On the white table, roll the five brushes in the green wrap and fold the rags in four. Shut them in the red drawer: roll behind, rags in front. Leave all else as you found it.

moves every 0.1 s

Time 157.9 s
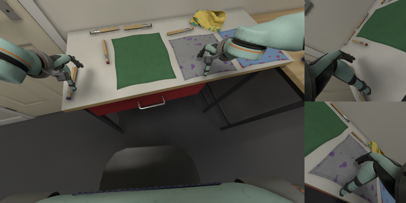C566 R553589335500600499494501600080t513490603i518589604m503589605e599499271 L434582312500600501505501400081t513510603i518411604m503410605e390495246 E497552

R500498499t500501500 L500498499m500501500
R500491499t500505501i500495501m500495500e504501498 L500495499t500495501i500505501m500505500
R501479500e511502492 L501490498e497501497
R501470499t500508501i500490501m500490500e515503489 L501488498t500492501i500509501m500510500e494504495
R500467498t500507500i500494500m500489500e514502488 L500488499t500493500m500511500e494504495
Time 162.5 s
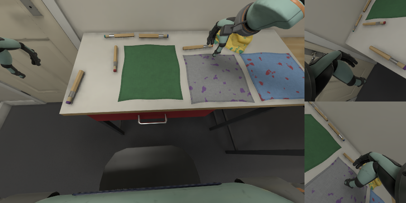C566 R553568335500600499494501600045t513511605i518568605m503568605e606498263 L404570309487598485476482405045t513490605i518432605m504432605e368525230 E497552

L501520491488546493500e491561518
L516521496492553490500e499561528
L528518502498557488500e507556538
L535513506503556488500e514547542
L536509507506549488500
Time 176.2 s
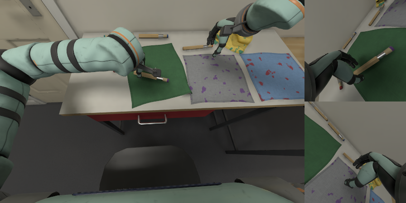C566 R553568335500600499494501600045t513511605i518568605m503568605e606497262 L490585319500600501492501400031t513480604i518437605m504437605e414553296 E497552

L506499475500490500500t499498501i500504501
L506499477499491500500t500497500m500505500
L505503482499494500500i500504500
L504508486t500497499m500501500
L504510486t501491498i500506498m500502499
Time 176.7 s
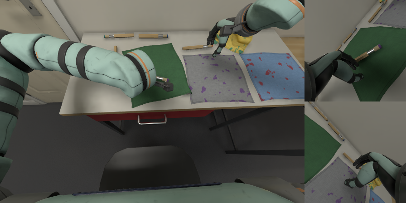C566 R553568335500600499494501600045t513511605i518568605m503568605e606498263 L494588309500600501505501400022t513477604i518443605m504443605e420545299 E497552

L503509487t500499500i500502500m500501500
L501505492t500495499i500505499m500503499e503508500
L500501496t501491497i500507498m500504499
Lt499504501i500499501m500500501
hold
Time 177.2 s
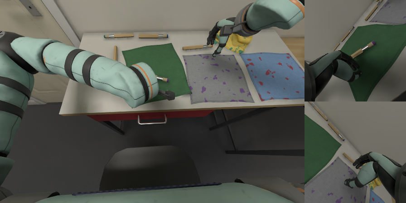C566 R553568335500600499494501600045t513511605i518568605m503568605e606497262 L495591305500600501505501400008t514469602i518449604m504447604e423547299 E497552

L499499499t499508502
L499501499i500498500m500499500
L499503499
L499505500
L500505500
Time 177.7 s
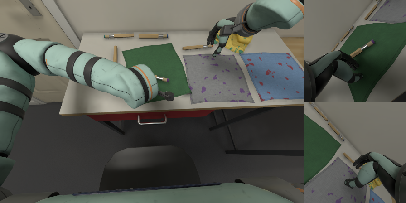C566 R553568335500600499494501600045t513511605i518568605m503568605e606497262 L494593305500600501505501400020t513477604i518445605m504445605e422548299 E497552

L500503499
hold
L500500498
hold
L499500499
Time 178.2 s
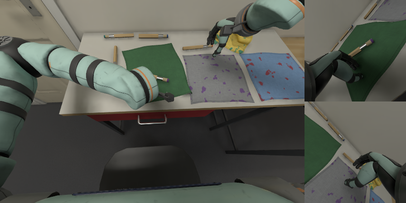C566 R553568335500600499494501600045t513511605i518568605m503568605e606498263 L495594305500600501505501400020t513477604i518444605m504445605e423549299 E497552

hold
hold
L497500500500502500500
L494500501500503500500
L493500500500503500500
L493500500500503500500
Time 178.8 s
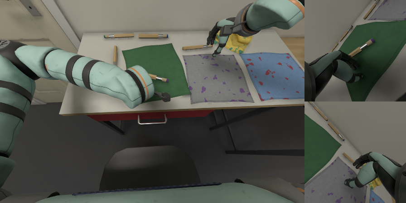C566 R553568335500600499494501600045t513511605i518568605m503568605e606498263 L493594306500600501501501400019t513477604i518445605m504445605e419551298 E497552

L493500501500504500500t500501501
L492500501500504500500i500499501m499499501
L492500501500503500500
L493500502500503500500m500499500
L493501502500504500500
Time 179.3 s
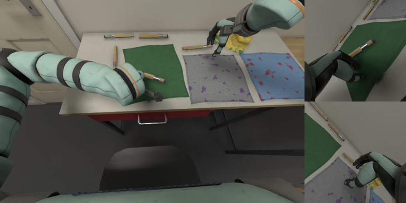C566 R553568335500600499494501600045t513511605i518568605m503568605e606498263 L490594307500600501495501400020t513477605i518445606m503444605e414554296 E497552

L493501501500504500500i500499500e490512494
L493501501500503500500e490511494
L492502501500503500500t499500500
L492501502500503501500t498500499m500501500
L493501502500503501500
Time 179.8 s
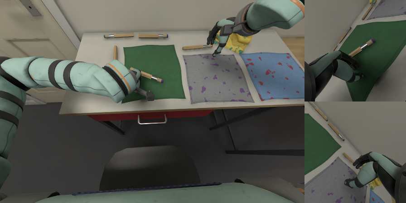C566 R553568335500600499494501600045t513511605i518568605m503568605e606498263 L486594308500600501488501401020t513477605i518444606m504444605e408557293 E497552

L494501502500504500500t498501499i500499500
L494501501500504500500
Lt500500501
Lt501500500m500499500
L499501499500500500500i500498500
Lt501500500
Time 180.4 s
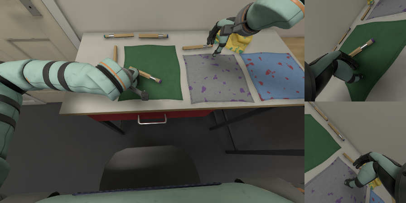C566 R553568335500600499494501600045t513511605i518568605m503568605e606498263 L484594309500600501484501401020t512477604i518445605m504445605e405559291 E497552

L499500499
L500495499
L501489499t501496499i500502500m500501500
L500484498t500500501i500501500m500500501
L500484499t500503500i500498500m500498500
